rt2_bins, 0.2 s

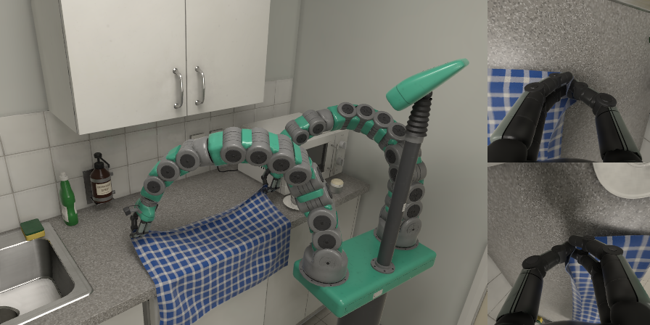R 473 186 91, 29 10 -95, -95 -12 -30, 0, tips 0 -1 143, 12 8 143, -12 4 148. L 416 803 92, 26 29 -92, 95 9 30, 0, tips 0 5 146, 12 -2 147, -12 -3 148. Camera -706 1106 870, 76 -51 -40, -54 -84 5

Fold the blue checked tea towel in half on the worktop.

0 163 131 122 129 122 128 255 128 128 128 128 128 128 128 128 128 162 132 122 133 122 128 255 128 128 128 128 128 128 128 128 128
